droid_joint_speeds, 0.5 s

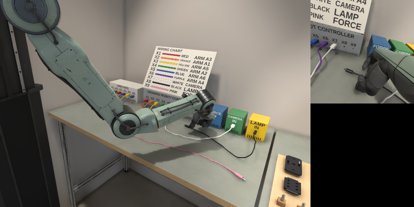R joints -39 27 77 31 -75 -14, 492 508 26, -32 19 -93, 51 86 0, 13, tips 22 34 129, 23 79 130, 8 52 90, -14 48 79. Torso joints 662. Base. Camera 514 -430 493, -24 90 -36, 96 27 4

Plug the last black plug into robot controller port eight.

[-0.12, -0.08, 0.05, -0.06, 0.09, 0.09, 0.93, 0.000, 0.010, -0.001, 0.000, -0.006, -0.001, 0.000, -0.001, -0.005, 0.000, 0.000, -0.004, 0.000, 0.000, 0.000, 0.000]
